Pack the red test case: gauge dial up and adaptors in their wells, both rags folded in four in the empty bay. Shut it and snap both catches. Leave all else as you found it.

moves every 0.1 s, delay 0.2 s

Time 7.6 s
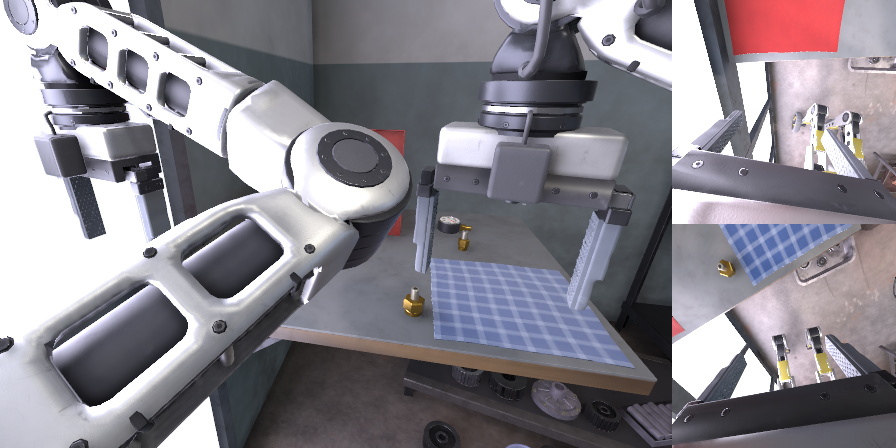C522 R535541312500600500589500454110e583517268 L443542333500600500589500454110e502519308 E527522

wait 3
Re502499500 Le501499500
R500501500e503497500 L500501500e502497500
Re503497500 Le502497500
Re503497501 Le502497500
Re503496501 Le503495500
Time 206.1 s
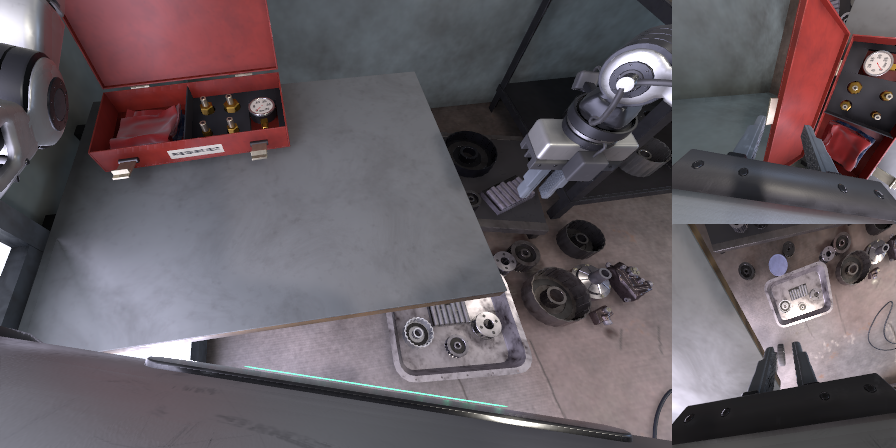C560 R579608325500600501600500498023e618529269 L427563404492585551516552416034e427549312 E508560

L499509511
L499511507
L499511506
L499511506
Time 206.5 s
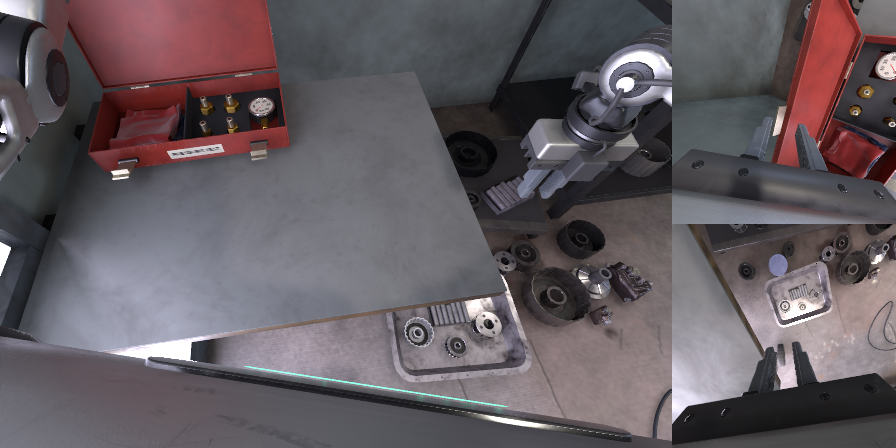C560 R579608325500600501600500498023e618529269 L426566409493586551516551416034e429545314 E508560

L499511507
L499510507
L499505504
hold
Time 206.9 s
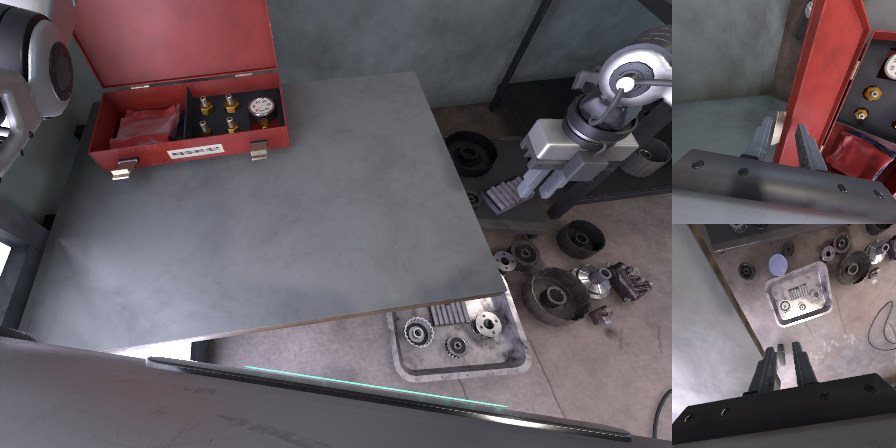C560 R579608325500600501600500498023e618529269 L425571412493586551516552416034e431544315 E508560

hold
hold
L500499498501499501500
L500498495
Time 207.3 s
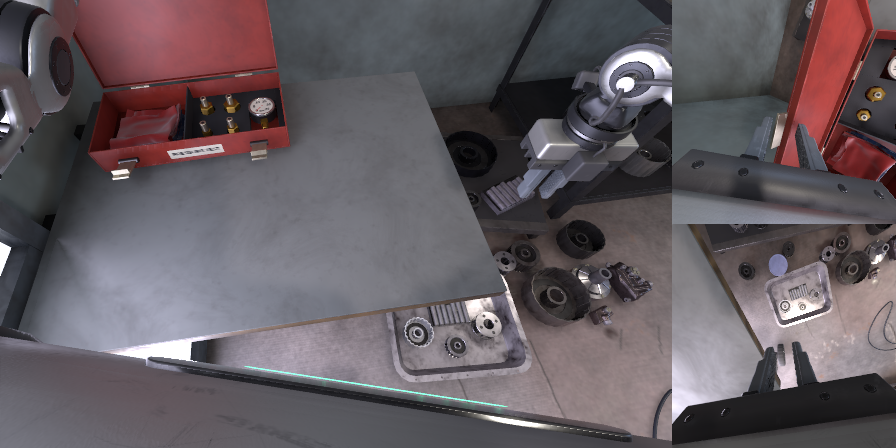C560 R579608325500600501600500498023e618529269 L425572413493586551516552416034e431543315 E508560

L500498493501500500500
L501497492502500500500
L502498489503500501500
L502498485503500501500
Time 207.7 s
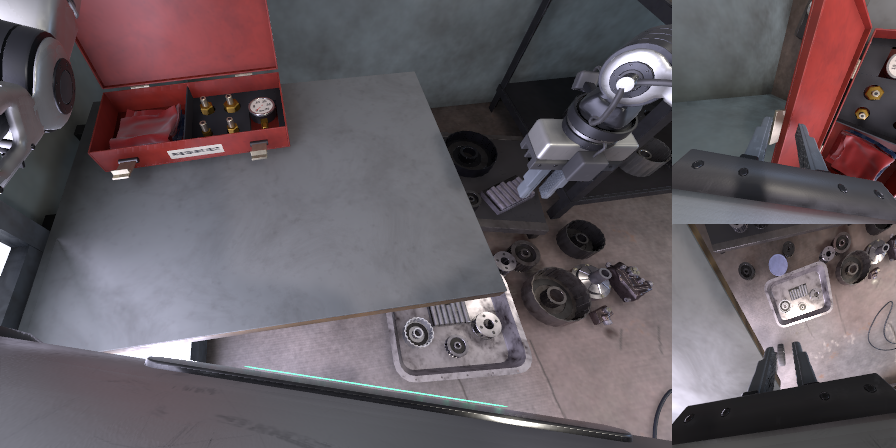C560 R579608325500600501600500498023e618529269 L425571410492584553516554417034e429549313 E508560

L503499482503500500500
L503501482504500500500
L503501481504500500500
L504501480504500501500
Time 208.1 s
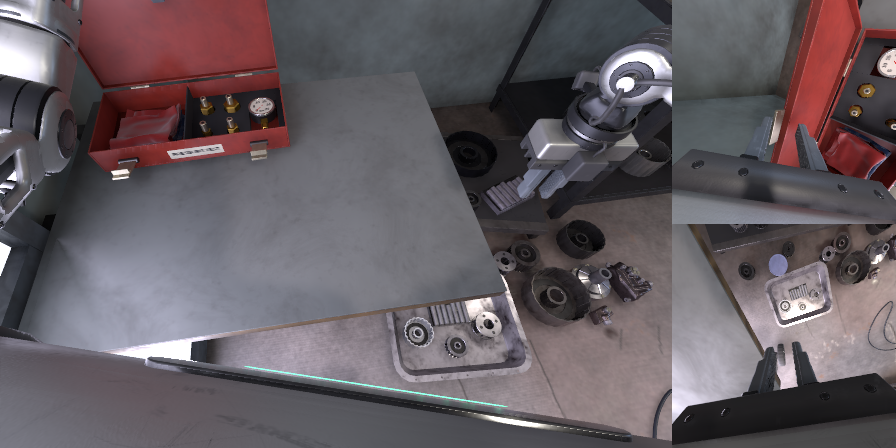C560 R579608325500600501600500498023e618529269 L426570404491581558515558420034e425556309 E508560

L504502479504500501500
L505503479504500500500
L504505480504500500500
L503505483504500501500
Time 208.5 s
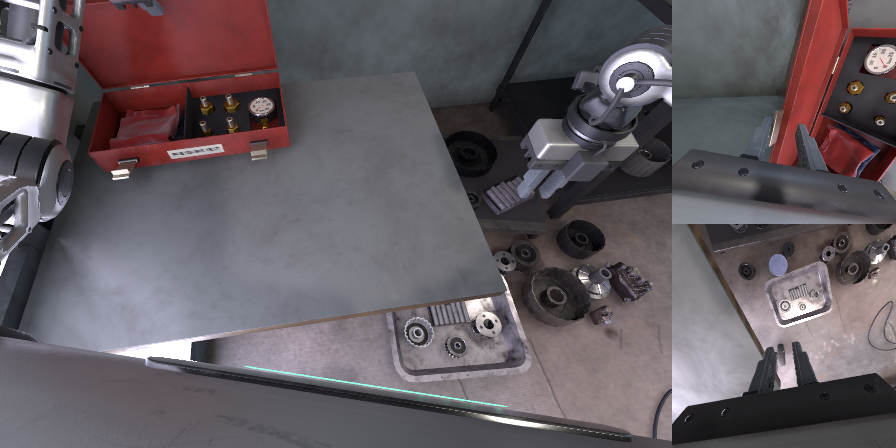C560 R579608325500600501600500498023e618529269 L429571394490576564515565425034e419568300 E508560

L502503490
hold
hold
hold
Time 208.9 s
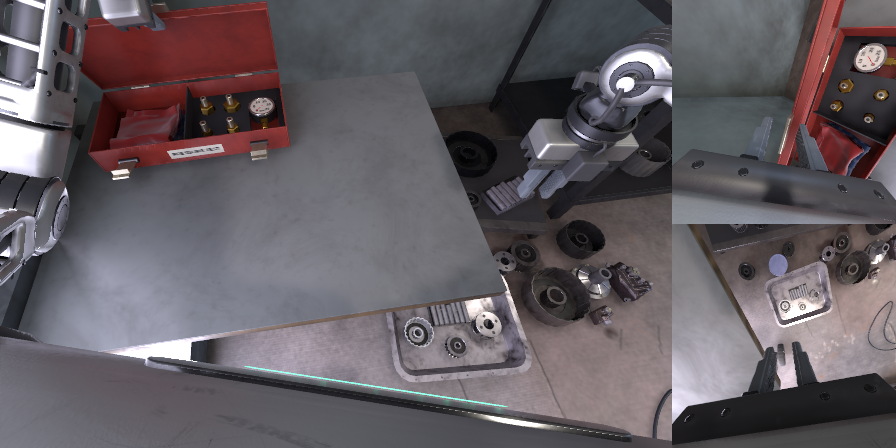C560 R579608325500600501600500498023e618529269 L429572389490574567514568428034e417572295 E508560

L502504496501500500500e502507495
L503507490502500500500e500512489
L504508485503500500500
L503508483504500500500
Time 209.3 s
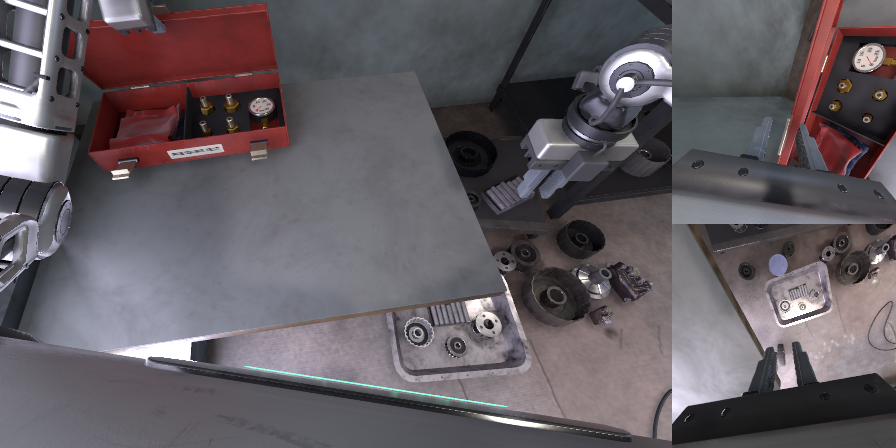C560 R579608325500600501600500498023e618529269 L430573387490573567514568428034e418573295 E508560

L503509482505500501500
L503510481505500501500
L502513482505500501500
L502514483505500501500
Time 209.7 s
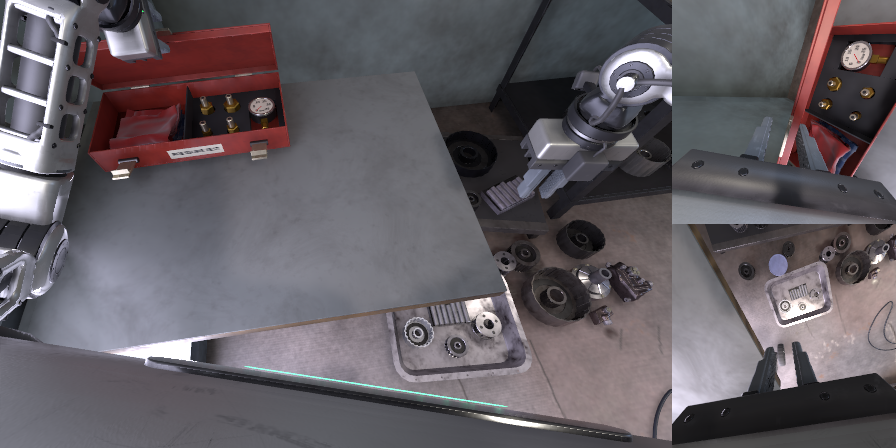C560 R579608325500600501600500498023e618529269 L431577379489568572513573433034e415580286 E508560

L502514484505500501500
L503514485505500500500
L504516486505500501500
L504518487505500501500
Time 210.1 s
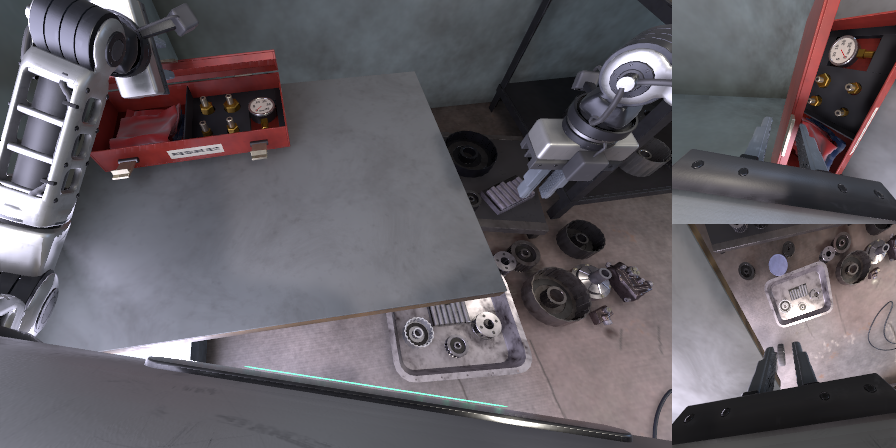C560 R579608325500600501600500498023e618529269 L432584371488562578513579440034e412587272 E508560

L503518489504500501500
L503517491504500501500e504509478
L502517491505500500500
L501517491505500500500
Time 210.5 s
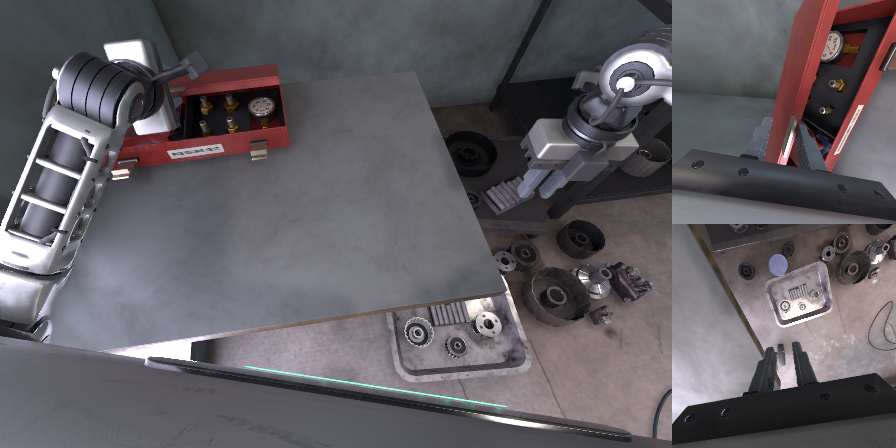C560 R579608325500600501600500498023e618529269 L434591367487557582511582445034e412590264 E508560

L501515493503500501500
L501512495503500501500
L501509496
L501507497501500500500
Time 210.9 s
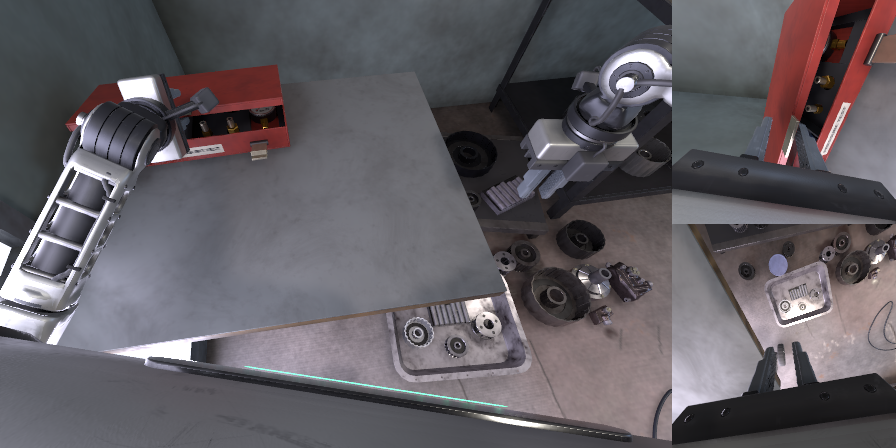C560 R579608325500600501600500498023e618529269 L434598363487551585511586450034e413593255 E508560

L500503499
L500501500
hold
hold
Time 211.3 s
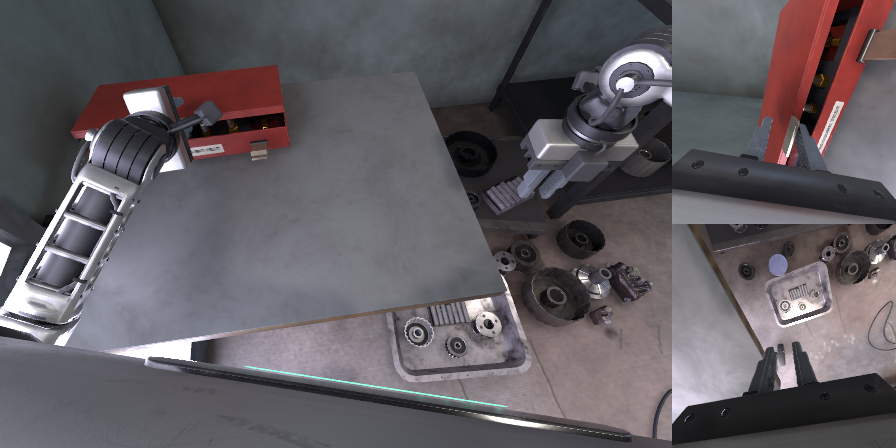C560 R579608325500600501600500498023e618529269 L435600362487550586511587451034e414594252 E508560

L500501499498500500500
L500501497495500499500
L501502495494500499500
L501502494495500499500
L501503495497500499500
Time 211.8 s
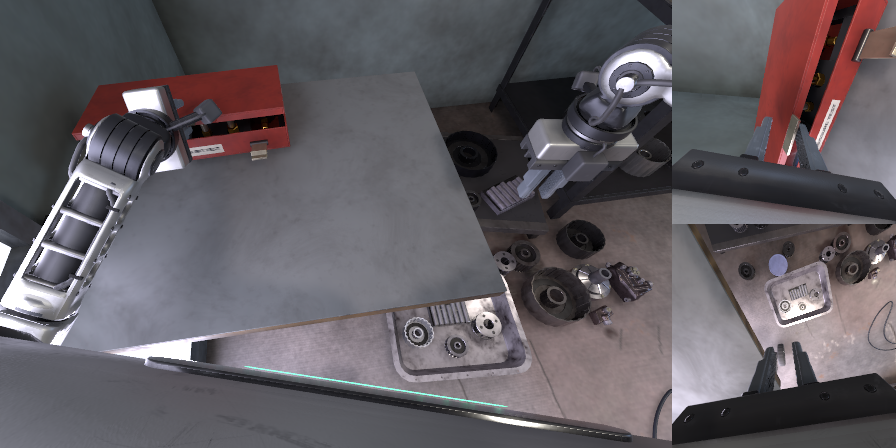C560 R579608325500600501600500498023e618529269 L435601361487555582511583446034e413593253 E508560

L501504496498500500500
L501506496
L501507497
L500508498
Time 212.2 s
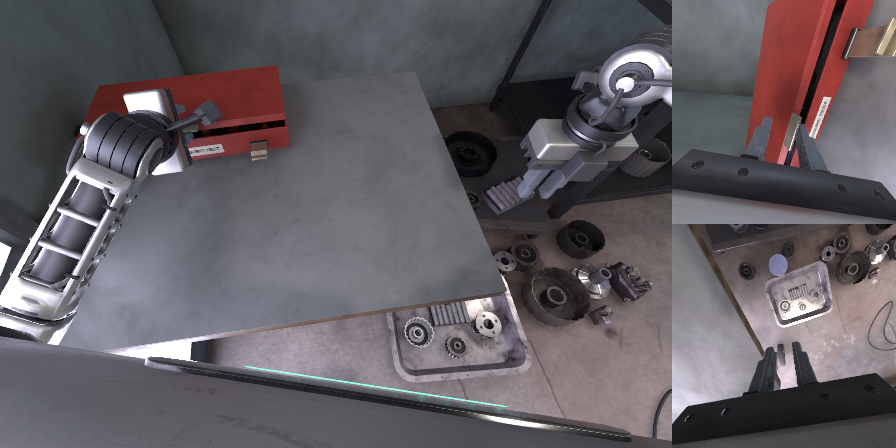C560 R579608325500600501600500498023e618529269 L435603359488558580512581443034e413593253 E508560

L500508499
L500507500
L500506500
L500505500
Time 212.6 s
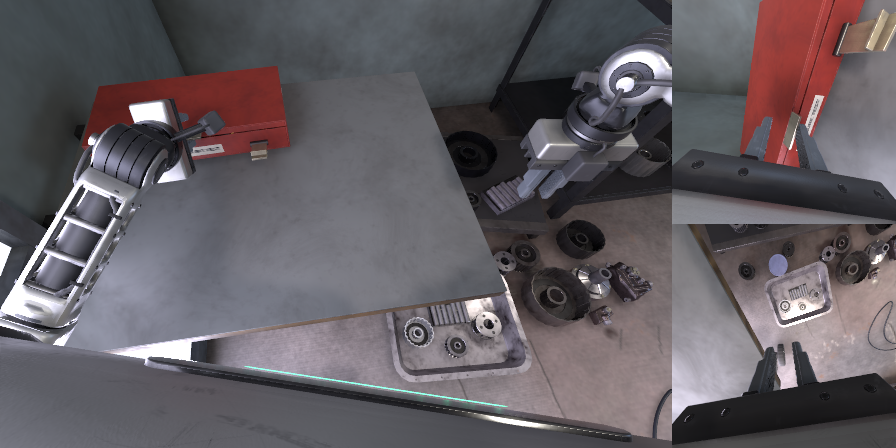C560 R579608325500600501600500498023e618529269 L435606358488558580512581443034e413594251 E508560

L500504500
L500503500
hold
hold
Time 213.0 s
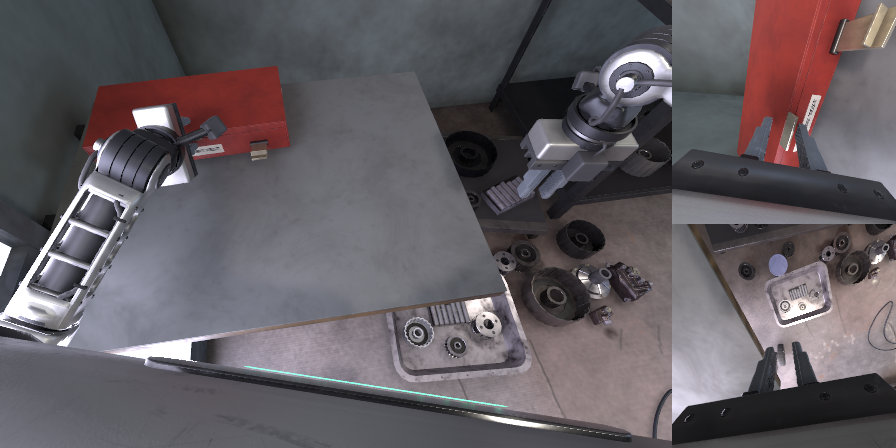C560 R579608325500600501600500498023e618529269 L435608359488558581512581443034e414594250 E508560

hold
L502496495
L504492489499500500500
L504491486
L506492487
